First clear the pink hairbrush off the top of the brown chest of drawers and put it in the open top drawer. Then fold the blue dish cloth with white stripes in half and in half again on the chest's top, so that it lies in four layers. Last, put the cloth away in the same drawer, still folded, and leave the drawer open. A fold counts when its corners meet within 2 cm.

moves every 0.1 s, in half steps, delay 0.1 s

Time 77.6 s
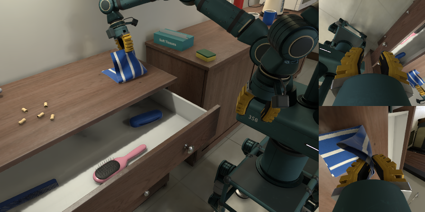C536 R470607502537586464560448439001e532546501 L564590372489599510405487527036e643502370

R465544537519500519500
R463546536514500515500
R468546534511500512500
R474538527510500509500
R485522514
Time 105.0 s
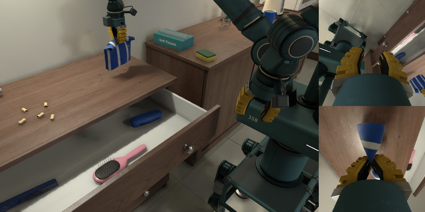C536 R460596506500600500574500433002e541527492 L564590372489599510405487527036e643502370

hold
hold
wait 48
R504500493500496500500
R511500480500488500500
R519498460500478500500
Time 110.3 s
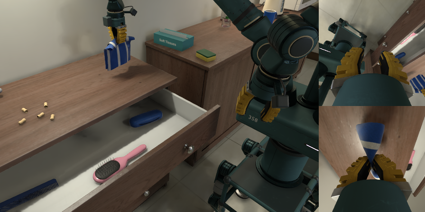C536 R461596506500600499575500434002e542527492 L564590372490599510405487527036e643502370

R525500443502470501500
R530500434502464501500
R530500432500462500500
R532498433499462497500
R530498432501464498500
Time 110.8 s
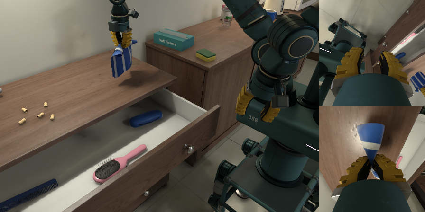C536 R467596492499600500590501456002e547520489 L564590372490599510405487527036e643502370

R530500432500464500500
R531500430500464500500
R532500433500464500500e516484495
R530500432498462499500
R530500434498462499500
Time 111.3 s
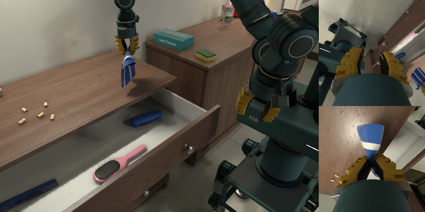C536 R475596474500600500599500488002e553515485 L564590372490599510405487527036e643502370

R532500428500462500500
R531500430500464500500
R530498432500464500500
R532500435500464500500
R533500431501462498500
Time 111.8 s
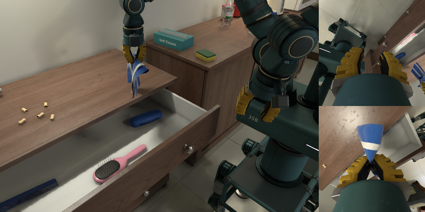C536 R484596456499600500598500521002e556512482 L564590372490599510405487527036e643502370

R531500430499462497500
R531500430498462499500
R530502432500464500500
R530502434500464500500
R528510440500464500500
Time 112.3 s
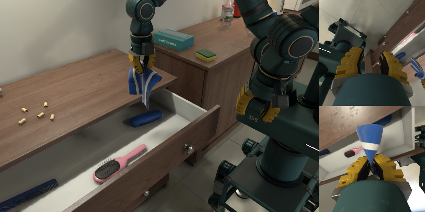C536 R492596438500600500585500553002e556511479 L564590372489599510405487527036e643502370

R523522449498464499500
R517540461498478499500
R510556476500492500500
R506564489
R503564497
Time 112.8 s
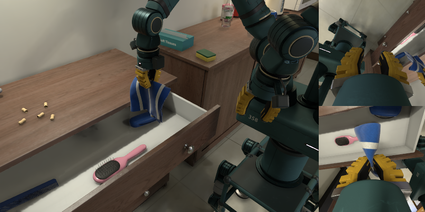C536 R497604426500600500571500571002e551513476 L564590372489599510405487527036e643502370

R500564500
R500566500
R500566500e464532501
R500566500
R499566502
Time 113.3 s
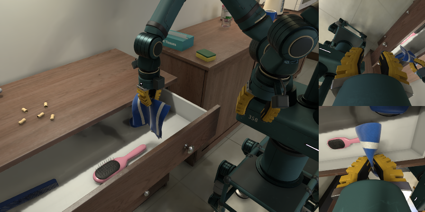C536 R497620426500600500571500571002e542520475 L564590372489599510405487527036e643502370

R502564501
R505560504
R506552506
R514544515497500501500
R522542522497500503500
